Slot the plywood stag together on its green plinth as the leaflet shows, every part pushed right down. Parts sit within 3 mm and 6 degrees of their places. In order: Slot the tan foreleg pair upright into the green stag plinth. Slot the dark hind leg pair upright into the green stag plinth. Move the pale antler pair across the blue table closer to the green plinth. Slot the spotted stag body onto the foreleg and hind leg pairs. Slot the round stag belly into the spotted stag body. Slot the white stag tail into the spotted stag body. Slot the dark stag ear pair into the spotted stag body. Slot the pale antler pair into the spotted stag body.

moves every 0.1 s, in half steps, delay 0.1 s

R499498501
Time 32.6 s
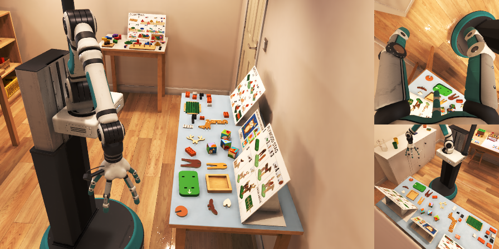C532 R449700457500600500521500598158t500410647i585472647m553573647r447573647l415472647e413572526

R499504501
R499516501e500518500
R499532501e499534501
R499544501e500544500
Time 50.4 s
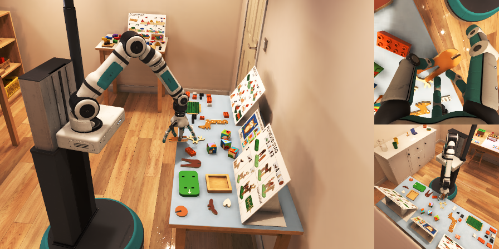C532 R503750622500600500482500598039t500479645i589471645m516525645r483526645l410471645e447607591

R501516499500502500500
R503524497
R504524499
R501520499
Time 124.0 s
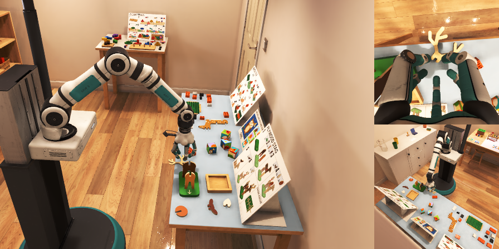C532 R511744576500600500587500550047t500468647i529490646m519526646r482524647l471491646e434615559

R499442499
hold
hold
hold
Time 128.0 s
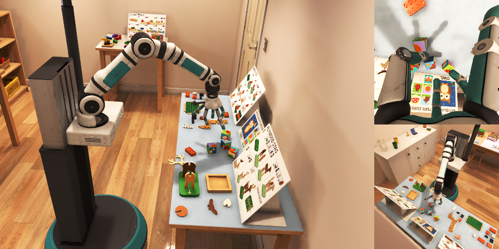C532 R551720625508600502570493571062t500461646i611464630m523531646r477532646l390464631e457609593

Ri502499498l498500498 B536537500
Ri503499497l499500499 B530531500
B523524500
Ri501500498 B515515499
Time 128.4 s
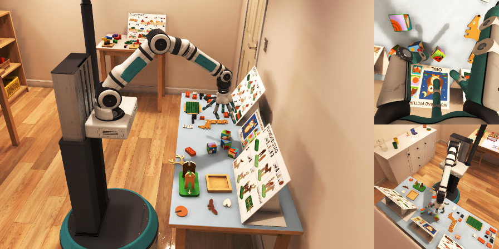C532 R567720641508600502570493571063t500461646i612464630m524532646r477532646l387464629e476608611

B507506500
Ri503499497
hold
Ri504499496
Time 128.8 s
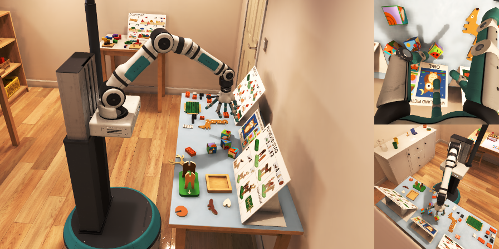C532 R569719642508600502570493571063t500461646i611464631m524532646r477532646l387463629e477608612

hold
Ri502499498
hold
hold
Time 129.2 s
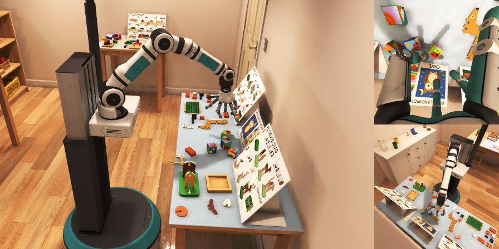C532 R569719642508600502570493571063t500461646i612464630m524532646r477532646l387463629e478609613

R498504518500490500500i501500499
R498510541499480501500
R495518564497470503500
R493522576497462503500
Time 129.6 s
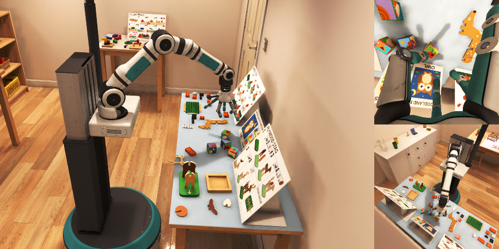C532 R569722651506600502559495580063t500461646i613464629m524532646r477532646l387463629e480612617

R489528586497456503500
R484530590497454503500
R481532590497456503500
R479532587499456504500
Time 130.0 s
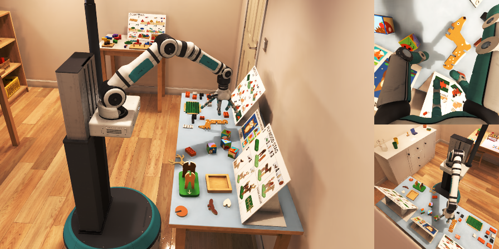C532 R566729671503600501529499596063t500461646i613464629m524532646r477532646l387463629e482620627

R476534579500460503500
R475536569499466501500
R476534553499472501500
R482532539500478503500
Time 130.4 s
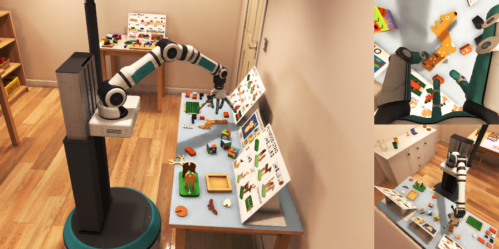C532 R561736685501600499505500600063t500461646i613464629m524532646r477532646l387463629e483627634

R488526522501486501500
R493520510
R496508504501498499500
hold
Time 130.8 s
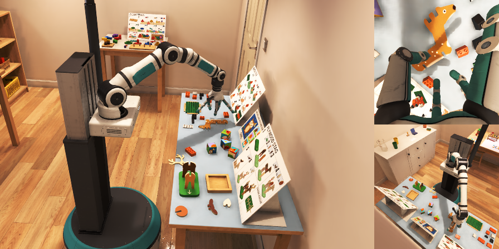C532 R559742690500600500496500600063t500461646i613464629m524532646r477532646l387463629e484632638

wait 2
Rt500495500i502499498m499499500r500499500l499500499
hold
Ri502499498l500500499
Ri502499498
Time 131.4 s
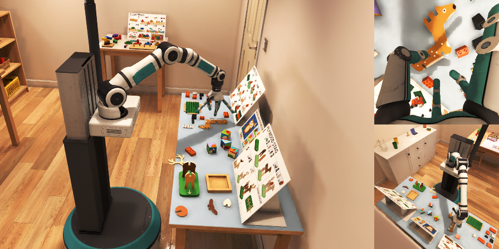C532 R559742690500600500496500600065t500457646i615463627m523532646r477532646l387463628e484632638

Ri502499498l502500501
Ri502499498
hold
hold
Ri501500499
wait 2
R500516497i502499498
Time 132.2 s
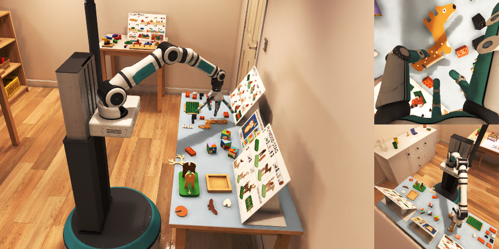C532 R559742690500600500496500600065t500456646i618462624m523531646r477531646l388464629e484632638

R500536497
R500550497i502499498
R500552497500500500500
R500548497
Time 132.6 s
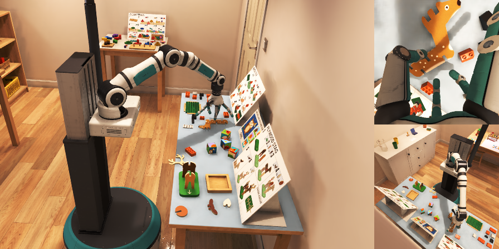C532 R559751690500600500496500600065t500456646i619461623m523531646r477531646l388464629e486636639

R500536497i499500501
R499520499i499501502
R499510499
R499504499i500501500
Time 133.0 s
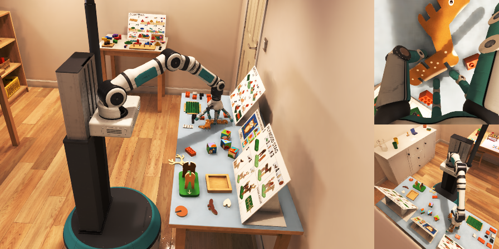C532 R560758690500600500496500600065t500456646i619461623m523531646r477531646l388464629e488641640

Ri502499498
Ri502499498
hold
Rt500501500i495501505r501500500l499500500
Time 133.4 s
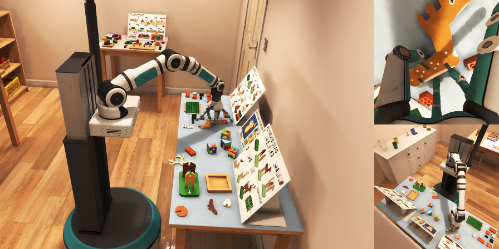C532 R560759690500600500496500600065t500456646i618462624m523531646r477531646l388464629e488642640

Rt500504500m498497500r503497500
hold
Rt500504500i498501502m498497500r502497500
Rt500504500m498497500r502497500
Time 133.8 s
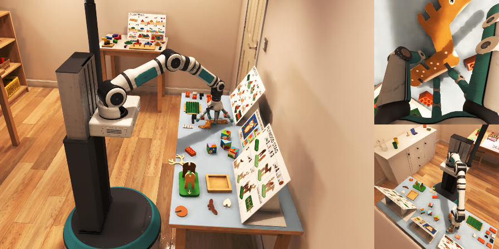C532 R560759690500600500496500600058t500460646i613463629m521529646r479529646l387463629e488642640

Rt500504500m498497500r502497500
Rt500504500m498497500r502497500
Rt500504500m498497500r502497500
Rt500499500m497497500r502497500
Rt500502499m499498499r501498499
Rt500507498i496501504m497496498r503496498l504501504
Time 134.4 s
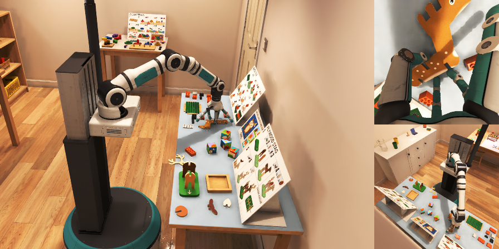C532 R560759690500600500496500600050t500463647i613463629m518525647r482525647l387463629e488642640

Rt500512496i494502505m496493497r504494497l506502505
Rt500510497i494502505m497495498r503495498l506502505
Rt500504499i494502505m500498500r499498500l506502505
Ri494502505m500499500r500499500l506502505
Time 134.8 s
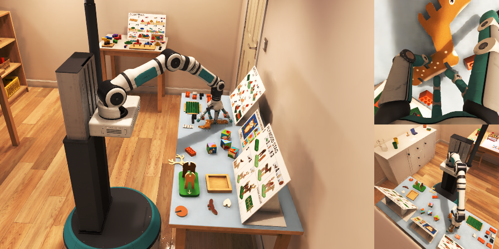C532 R560758690500600500496500600041t500470644i607465634m516523645r484523645l393465634e488642640

Rt500500501i494502504l506502505
Rt500501500i497501502m499498499r501498499l504501503
Rt500502499i498501501
Rt500503499i496502503m498497499r502497499
Rt500504498i494502503m498496498r502496498l502501501
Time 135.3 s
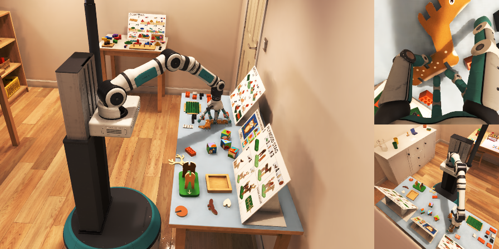C532 R560758690500600499496501600041t500470644i600467639m516522645r484523645l399467639e488642640

Ri494502503r503496498l503501502
Ri495501503l504501502
R497500497i495501503l504502503
R497498497l504501502
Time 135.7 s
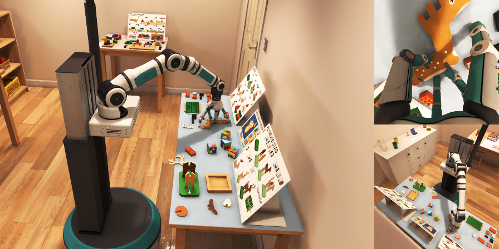C532 R560758690500600500496500600041t500470644i594470643m516522645r485523645l403468641e488642640

Rl503501502
R497496497
R497494500
Ri499501500
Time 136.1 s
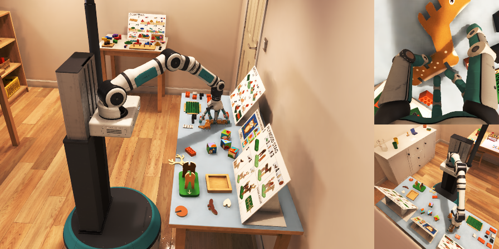C532 R560758690500600500496500600040t500469644i591470645m516522645r485523645l406469643e488641640

R499492499
R499490499
R499484499
R499478499
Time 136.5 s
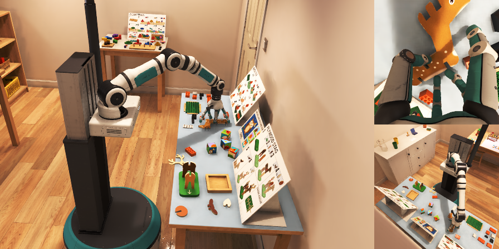C532 R560757690500600500496500600040t500469644i589471645m516522645r485523645l406469644e487641640

R499472499
R497472497
R497482497
R499492499
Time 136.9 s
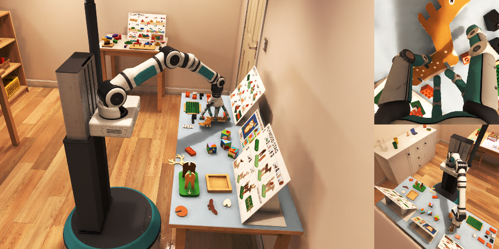C532 R560752690500600500496500600040t500469644i589471645m516522645r485523645l406469644e486638640

hold
hold
R493474493500506500500
R486456483500512500500
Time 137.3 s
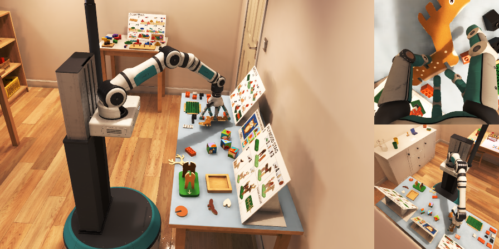C532 R559751690500600500496500600040t500469644i589471645m516522645r485523645l406469644e486638640

R472458468500524500500
R458472454500536500500
R447482445500542500500
R442490440500546500500
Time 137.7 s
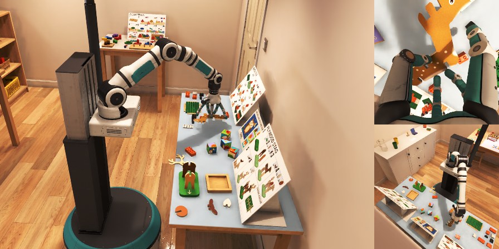C532 R553744682500600500518500598040t500469644i589471645m516522645r485523645l406469644e482626635

R436494437499546501500
R432496438499544501500
R429496438500544500500
R425496436500544500500
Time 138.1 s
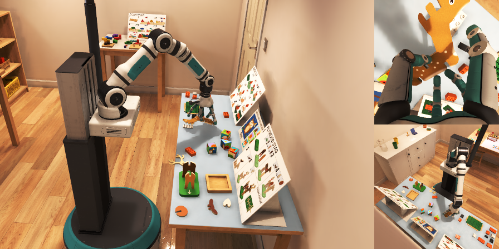C532 R539743669500600500550500587040t500469644i590471645m516522645r485522645l406469644e475613629

R422498436499542501500
R423500438499542501500
R426506444499538501500
R432512449500532500500
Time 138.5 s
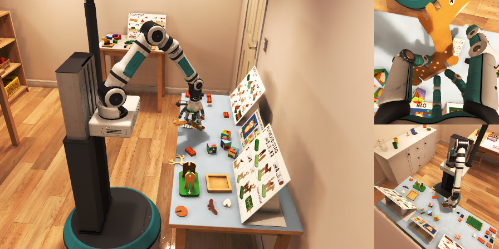C532 R521744654500600499578500563040t500469644i590471645m516522645r485522645l406469644e465601621

R444520459500526500500
R457524467500520503500
R472522480500512503500
R486518488500506500500
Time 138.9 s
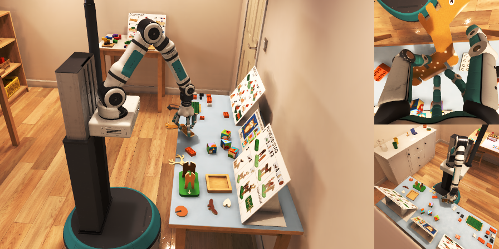C532 R512748647499600500586501551040t500469644i590471645m516522645r485522645l406469644e463600619

R493510496
hold
R499498499
hold
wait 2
